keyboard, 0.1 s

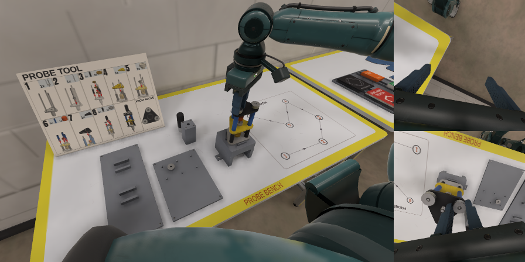R 117 317 403, 0 100 0, -60 0 -80, 24. L -433 390 -13, 0 100 0, -74 1 -68, 110. Base. Head -26 46. Camera 1357, 0 72 70, 100 0 0

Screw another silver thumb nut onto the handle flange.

R> e11 x24
